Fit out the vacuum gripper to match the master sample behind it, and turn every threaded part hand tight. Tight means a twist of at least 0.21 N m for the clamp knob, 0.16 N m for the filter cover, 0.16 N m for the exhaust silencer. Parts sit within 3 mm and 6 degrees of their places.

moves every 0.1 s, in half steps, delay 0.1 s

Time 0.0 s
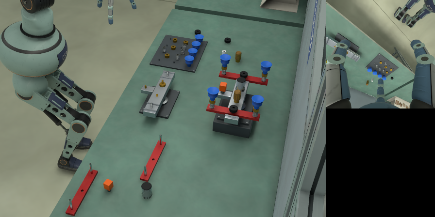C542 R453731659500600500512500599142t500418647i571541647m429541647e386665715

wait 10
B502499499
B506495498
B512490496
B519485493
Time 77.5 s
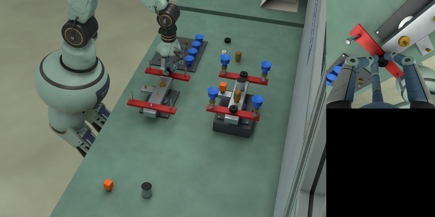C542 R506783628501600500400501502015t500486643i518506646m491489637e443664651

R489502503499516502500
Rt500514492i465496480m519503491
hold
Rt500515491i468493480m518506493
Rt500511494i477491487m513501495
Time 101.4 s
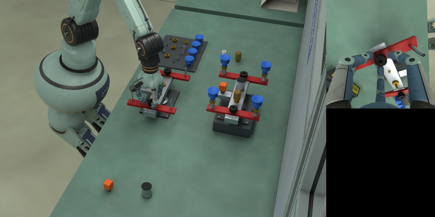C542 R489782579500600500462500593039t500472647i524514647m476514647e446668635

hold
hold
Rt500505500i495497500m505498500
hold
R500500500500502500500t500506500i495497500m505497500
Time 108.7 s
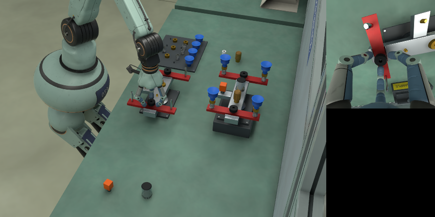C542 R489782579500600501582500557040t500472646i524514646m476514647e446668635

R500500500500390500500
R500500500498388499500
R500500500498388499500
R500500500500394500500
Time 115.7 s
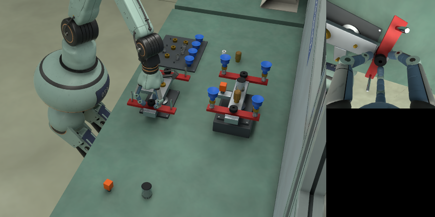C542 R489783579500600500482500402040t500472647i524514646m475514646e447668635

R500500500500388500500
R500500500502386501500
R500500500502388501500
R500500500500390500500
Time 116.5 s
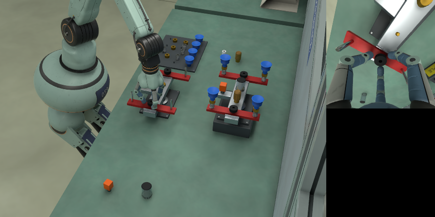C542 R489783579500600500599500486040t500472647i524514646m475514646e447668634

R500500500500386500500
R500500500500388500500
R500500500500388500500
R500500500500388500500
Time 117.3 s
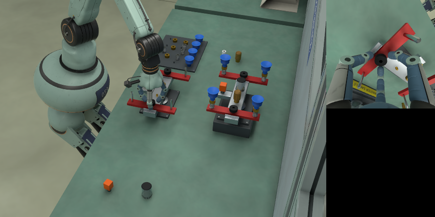C542 R489783579500600500489500599040t500472647i524514646m475514646e447668634

R500500500500436500500
R500500500500478500500
hold
hold
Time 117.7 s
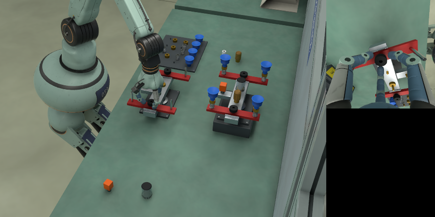C542 R489783579499600500461500592040t500472647i524514646m475514646e447668634

Rt500505500i497498500m504498500
hold
R500500500500502500500t500506500i496498500m504498500
Rt500505500i496498500m504498500
R500500500500504500500t500505500i496498500m504498500
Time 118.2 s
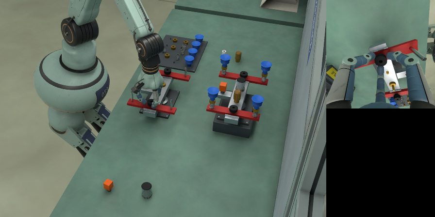C542 R489783579499600500461500592031t500478647i521512646m479512646e447668634

R500500500500508500500t500505500i496498500m504498500
R500500500500514500500t500500499i496498500m504498500
R499500502500528500500t500506498i495497498m505496498
R499502502500564500500t500515493i483490491m516490491
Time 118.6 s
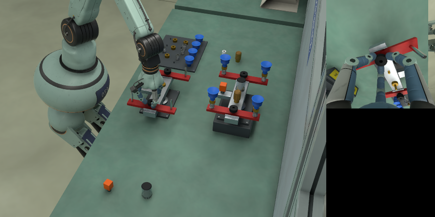C542 R489782579500600500474500596026t500479647i519510647m482511647e447668634

R500502500500598500500t500524487i473485482m526484482
R500500500500610500500t500526485i471484480m528483480
R500500500500616500500t500525486m527483481
R499498502500614500500i472485481
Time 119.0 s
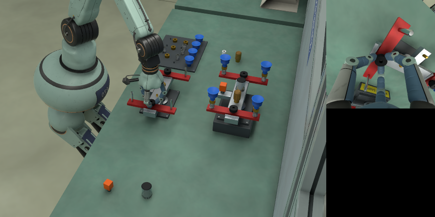C542 R489783579500600500551500586022t500482646i518510646m484511646e447668634

R502498501500614500500t500524487
R502500501500614500500
R502498501500616500500
R502498501500616500500
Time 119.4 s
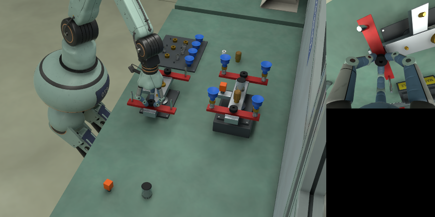C542 R489783579500600500596500527022t500482646i518510646m484511646e447668634

R502500501500616500500
R502498501500616500500
R502498501500614500500
R503498499500612500500
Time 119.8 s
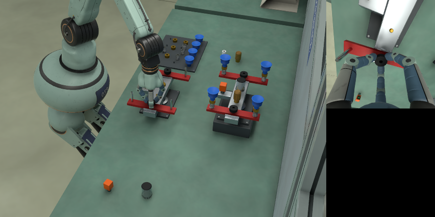C542 R489783579500600501575501434022t500482646i517510646m484510646e447668634

R503498499498614499500i472485481m526482481
R503498499498614499500
R501498498500614500500
R501500498500616500500
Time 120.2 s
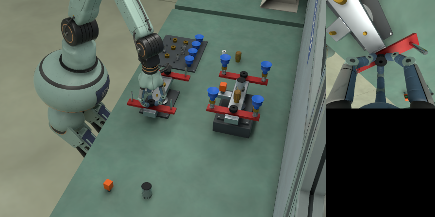C542 R489783579500600500498500400022t500482646i517510646m483510646e447668634

R501500498500614500500
R501498498498614499500
R501498498498614499500
R501498498500612500500
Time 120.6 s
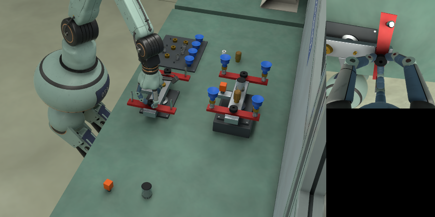C542 R489783579500600500422500437022t500482646i517510646m483510646e447668634

R500498500500616500500
R500500500500614500500
R500500500500612500500
R498498499500614500500
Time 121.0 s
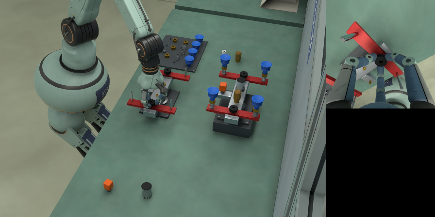C542 R489783579500600500402500520022t500482646i517510646m483510646e447668634

R498498499499606502500
R500498500499566502500
R500498500500524500500
hold
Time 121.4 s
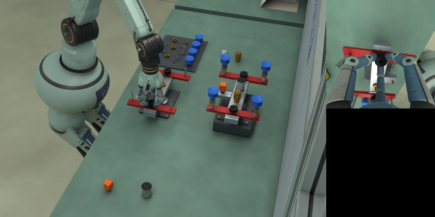C542 R489783579500600500424500565022t500482646i517510646m483510646e447668634

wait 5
R500496500t500513494i485492492m515490492
R499496502500498500500t500499500i499500500m501500500
R499496502500496500500t500498500i502501500m498501500
R500498500500490500500t500496500i503502500m497502500
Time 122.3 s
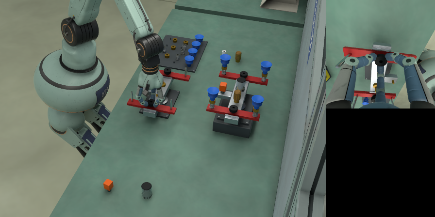C542 R489783579500600500424500564024t500481647i517510646m482510646e447668634

R500500500500472500500t500493500i506503500m494503500
R500500500500452500500t500492500i507504500m494504500
R500500500500424500500t500495500i504502500m496502500
R500500500500400500500
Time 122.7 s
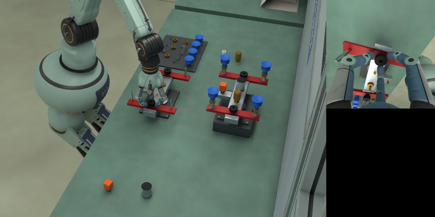C542 R489783579500600500408500540039t500472647i524514646m476514646e447668635

R500500500500390500500
R500500500500388500500
R500500500500388500500
R500500500500390500500
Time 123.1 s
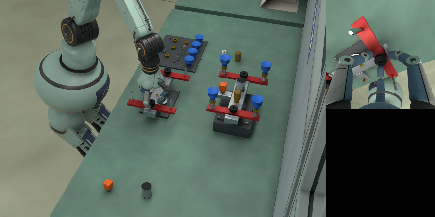C542 R489783579500600500405500468040t500472647i525514646m476514646e447668635

R498500499500388500500
R498500499500386500500
R500500500500388500500
R500500500500388500500
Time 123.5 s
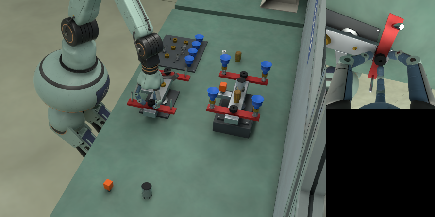C542 R489783579500600500462500408040t500472647i525514646m476514646e447668635

R500500500500388500500
R500500500500390500500
R500500500502388501500
R500500500500386500500
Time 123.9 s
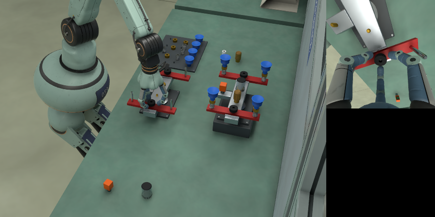C542 R489783579501600500544500410040t500472647i525514646m476514646e447668635

R500500500500388500500
R500500500500390500500
R502500501500388500500
R500500500500388500500
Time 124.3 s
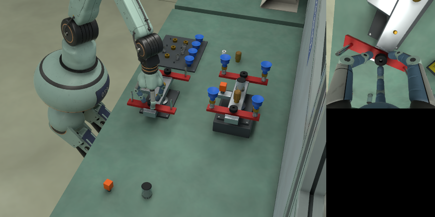C542 R489783579500600500597500475040t500472647i525514646m476514646e447668634

R500500500500388500500
R500500500500388500500
R500500500500388500500
R500500500500386500500
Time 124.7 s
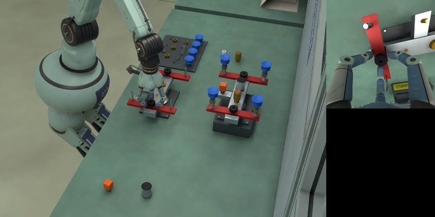C542 R489783579500600501582500557040t500472647i525514646m476514646e447668634

R500500500498388499500
R500500500498388499500
R500500500500388500500
R500500500500396500500
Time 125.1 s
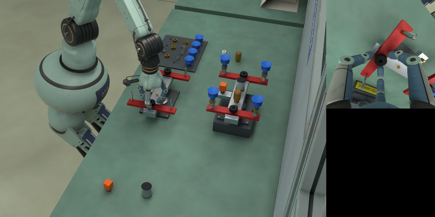C542 R489783579500600500510500600040t500472647i525514646m476514646e447668635

R500500500500436500500
hold
hold
hold
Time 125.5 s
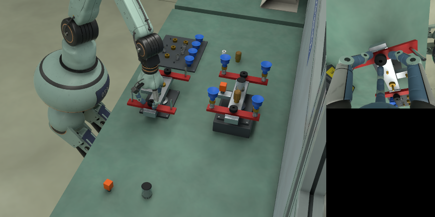C542 R489783579500600500461500592040t500472647i525514646m476514646e447668634

hold
hold
R500502500
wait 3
Rt500505500i497498500m504498500
hold
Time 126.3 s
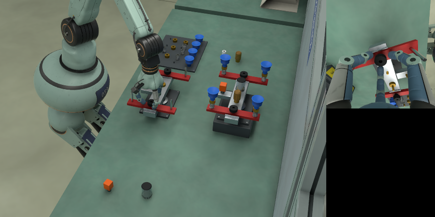C542 R489783579500600500461500592040t500472647i525514646m476514646e447668634

R500500500500502500500t500505500i497498500m504498500
Rt500505500i497498500m504498500
R500500500500504500500t500505500i497498500m504498500
R500500500500506500500t500505500i497498500m504498500
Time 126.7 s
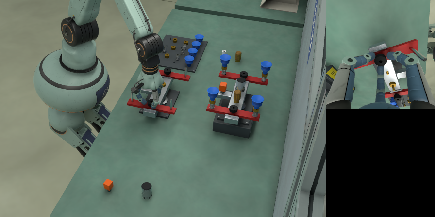C542 R489783579500600500462500593029t500478647i521512646m480511646e447668634

R500500500500514500500t500500499i496498500m504498500
R500500500500530500500m499500500
R500500500500564500500t500506498i496498499m505496498
R500500500500596500500t500516494i485492492m516489491
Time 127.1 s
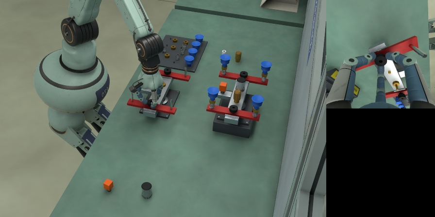C542 R489783579500600500481500598027t500478646i519510647m482511647e447668634

R500500500500610500500t500523489i476487484m526484483
R500500500500614500500t500526486i471485480m529481478
R499500502500614500500t500525486m529482479
R501500503500614500500
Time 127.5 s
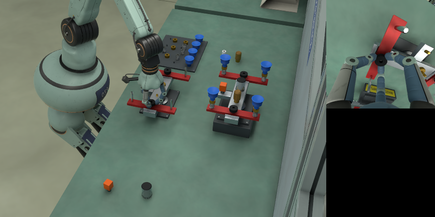C542 R489783579500600500560500580022t500482646i518509646m484511646e447668634

R502500501500616500500t500524487m528481480
R502500501502616501500
R502500501500616500500
R502500501500614500500
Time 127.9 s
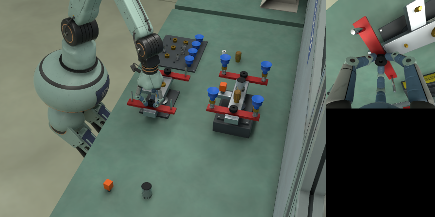C542 R489783579500600500600500505022t500482646i517510645m483510646e447668634

R502500501501614498500
R501500498500616500500
R501500498500614500500
R503500499500616500500
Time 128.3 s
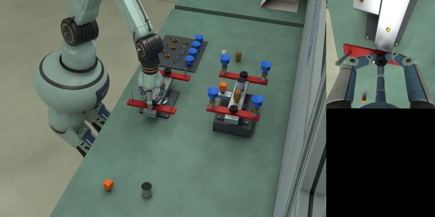C542 R489783579499600500568501426022t500481646i517510645m483510646e447668634

R501498498498614499500
R500498500498612499500
R500500500500612500500
R501500498500614500500
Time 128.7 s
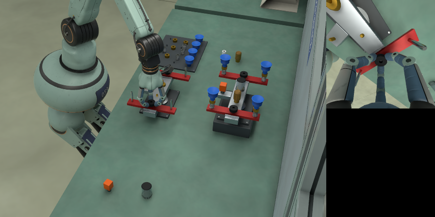C542 R489783579500600500498500400022t500482646i517510645m483510646e447668634

R501498498498616499500t500522488i475488484m525482482
R501498498498612499500t500518491i478491488m521484486
R501500498500594500500t500521489i474491485m522481484
R499500497500572500500t500523487i470491482m523476481
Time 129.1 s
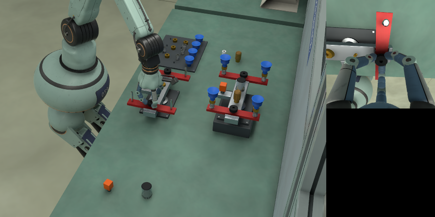C542 R489783579500600500418500443023t500482646i520505645m486515646e447668634

R498498499500550500500t500524487i468494482m522472480
R498498499498530499500i468498483m521470480
R499498497498514499500i466500483m520470479
R498498499500506500500i466501483m520469479
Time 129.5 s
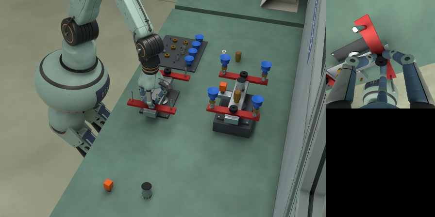C542 R489783579500600500404500472022t500482646i520501645m488516646e447668634

Ri466502483m519468479
Ri465503483
R498498499499502502500t501524487i465504483m519467479
R498498499499512502500
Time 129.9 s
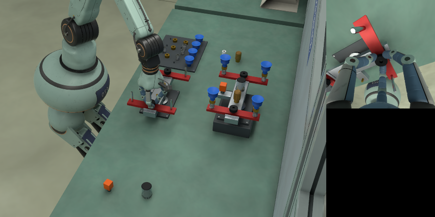C542 R489783579500600500404500473022t500482646i520502645m486514646e447668634

R498498499500524500500t501524487i465504482m520468478
R498498499500528500500
R498500499498526499500
R500500500498518499500
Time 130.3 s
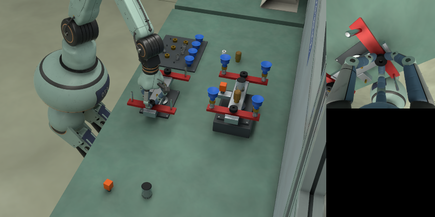C542 R489783579500600500401500488022t500481646i517510646m484511646e447668634

hold
Rt501524487m521469478
hold
R498500499500506500500t501524487
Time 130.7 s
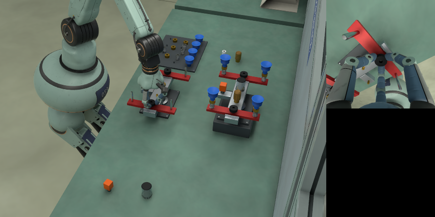C542 R489783579500600500400500493022t500481646i517510646m484511646e447668634

R500500500500516500500
R500500500500524500500t501525486m521470478
R500500500500530500500
R500500500500530500500
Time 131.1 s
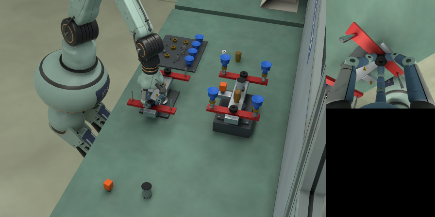C542 R489783579500600500400500503022t500481646i517510646m484511646e447668634

R500500500500520500500
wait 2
R498498499t501519490i474494486m519477483
R498496499t500507497i491498497m507492496
R500488500t500499500i501501500m499500500
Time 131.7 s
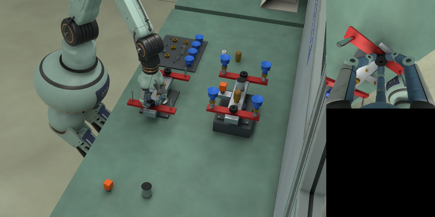C542 R489783579500600500401500513022t500481647i518510646m484511646e447668634

R502478501500502500500t500497500i502503500m497501500
R509464509500498500500t500496500i503504500m495502500
R519456524500494500500t500492500i506504500m493503500
R536460544500490500500t500494500i504502500m494502500
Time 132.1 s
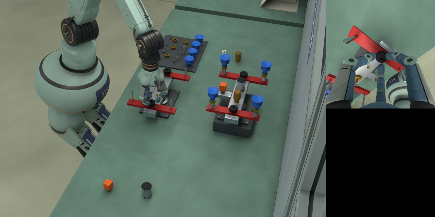C542 R490777580500600500401500512030t500477647i521512646m481513646e445666638

R553466564500486500500
R566472582502482501500
R575478593502480501500
R581484601501480498500
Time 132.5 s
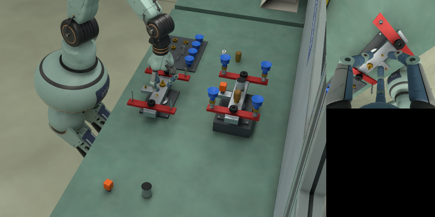C542 R502770596499600499400499500039t500472647i524513646m476514646e444665645

R582490602501480498500
R581494601503478499500
R581498601503476499500
R581504601503474499500
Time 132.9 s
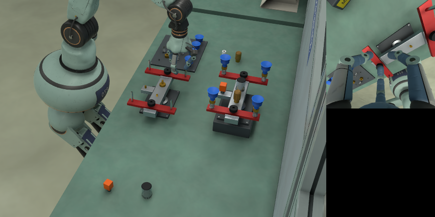C542 R518768616500600499401500486039t500472647i524513646m476514646e447665648

R581508603503474499500
R582512602503476499500
R580516598501476498500
R581520601501476498500
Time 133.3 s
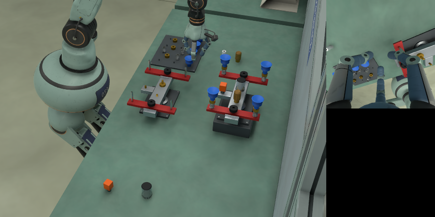C542 R537769641499600499406499466039t500472647i524513646m476514646e461671652

R581522603503476499500
R579526600503478499500
R580532598501478498500
R577542594501480498500
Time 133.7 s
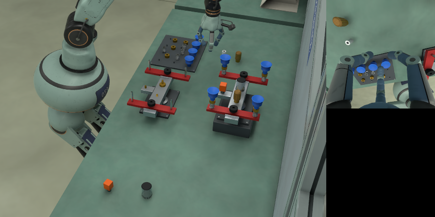C542 R554774663499600499414499450039t500472647i524513646m476514646e476682659

R574552588501482498500
R557554568501484498500
R537550546501488498500
R519540524503492499500
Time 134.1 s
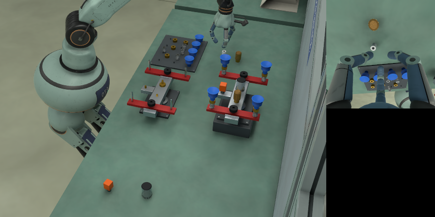C542 R568785681499600499421499439039t500472647i524513646m476514646e488695667

R509528509503494499500
R503518504501496498500
R499510502
hold
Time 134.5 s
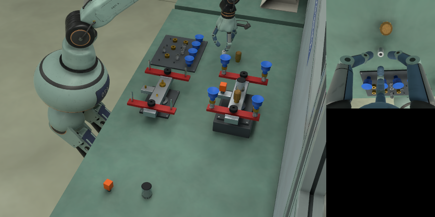C542 R570790683500600500423500436039t500472647i524513646m476514646e490697668

hold
hold
R499512497
R499522497
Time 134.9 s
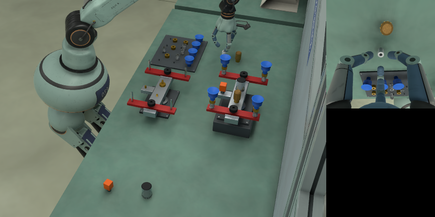C542 R570791683500600500423500436039t500472647i524513646m476514646e490697668

R498528499
R500528500
R500526500
R500522500
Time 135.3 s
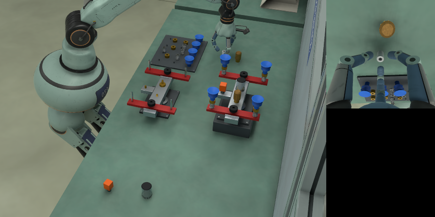C542 R569797683500600500423500436039t500472647i524513646m476514646e492699668

R501514498
R501508498
hold
hold
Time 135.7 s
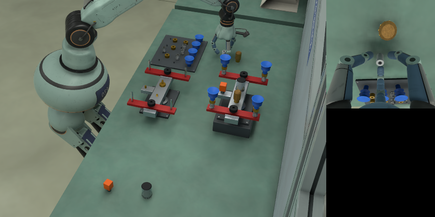C542 R570800683500600500423500436039t500472647i524513646m476514646e492700668

hold
R499500502t500506500i496498501m504498501
R499502502m504498501
Ri496498500m504497500
Rt500506500i495497500m505497500
Rt500505500i495497500m506497500
